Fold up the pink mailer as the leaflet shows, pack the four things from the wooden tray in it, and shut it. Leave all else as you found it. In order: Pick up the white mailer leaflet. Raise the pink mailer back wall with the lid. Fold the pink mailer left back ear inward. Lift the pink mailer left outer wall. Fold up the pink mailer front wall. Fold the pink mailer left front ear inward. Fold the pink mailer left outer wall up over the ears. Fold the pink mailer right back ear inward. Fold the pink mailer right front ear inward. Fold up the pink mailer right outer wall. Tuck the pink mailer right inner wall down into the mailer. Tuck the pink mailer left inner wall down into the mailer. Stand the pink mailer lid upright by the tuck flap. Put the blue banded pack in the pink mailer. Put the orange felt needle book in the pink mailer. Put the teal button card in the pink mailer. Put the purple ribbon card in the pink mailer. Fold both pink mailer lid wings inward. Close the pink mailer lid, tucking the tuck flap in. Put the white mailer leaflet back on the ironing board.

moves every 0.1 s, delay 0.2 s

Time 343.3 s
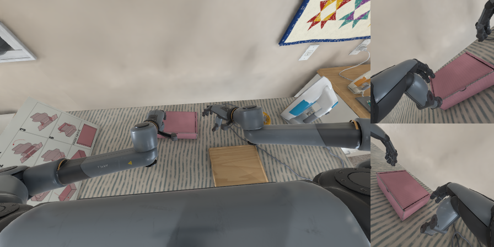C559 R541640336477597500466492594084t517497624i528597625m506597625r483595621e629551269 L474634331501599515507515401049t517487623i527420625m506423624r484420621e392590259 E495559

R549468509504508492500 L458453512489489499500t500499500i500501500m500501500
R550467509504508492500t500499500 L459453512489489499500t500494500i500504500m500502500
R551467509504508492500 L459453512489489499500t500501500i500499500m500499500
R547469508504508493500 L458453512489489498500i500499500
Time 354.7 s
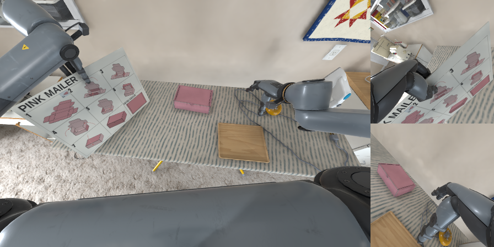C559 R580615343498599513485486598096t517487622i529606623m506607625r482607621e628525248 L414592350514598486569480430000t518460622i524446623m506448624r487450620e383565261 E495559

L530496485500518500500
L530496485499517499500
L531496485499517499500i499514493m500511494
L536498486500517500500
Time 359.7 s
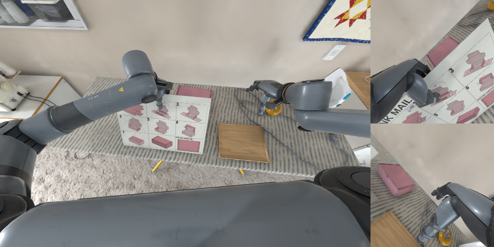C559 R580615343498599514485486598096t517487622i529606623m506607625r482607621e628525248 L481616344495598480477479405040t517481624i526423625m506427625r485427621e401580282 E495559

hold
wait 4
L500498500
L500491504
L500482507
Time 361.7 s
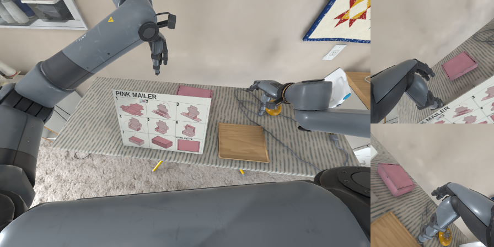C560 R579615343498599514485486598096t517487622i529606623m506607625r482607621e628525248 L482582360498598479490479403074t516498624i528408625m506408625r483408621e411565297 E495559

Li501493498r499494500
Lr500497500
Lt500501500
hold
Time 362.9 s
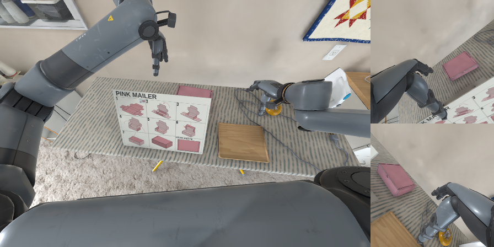C559 R580615343498599514485486598096t517487622i529606623m506607625r482607621e628525248 L482582360498598480490480403096t517513622i529397625m506393625r482393621e411565297 E495559

hold
hold
hold
hold
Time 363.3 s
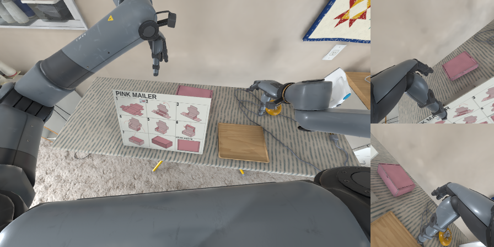C559 R580615343498599514485486598096t517487622i529606623m506607625r482607621e628525248 L482582360498598480490480403096t517513622i529397625m506393625r482393621e411565297 E495559

done
